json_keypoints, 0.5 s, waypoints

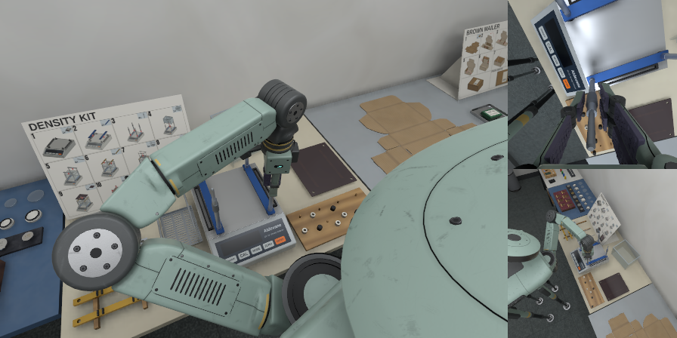R 493 -130 1010, -1 0 -100, 83 -56 -1, 23. Base. Camera 207 156 1542, 51 -40 -76, -60 -80 1
{"arm": {"points": [494.0, -130.3, 1130.0, 475.4, -118.3, 1010.2, 511.0, -142.1, 1009.9]}, "base": [0.0, 0.0, 0.000]}

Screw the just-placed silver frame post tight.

{"arm": {"points": [494.0, -130.4, 1130.2, 481.0, -125.3, 1010.3, 505.7, -135.7, 1010.2]}}
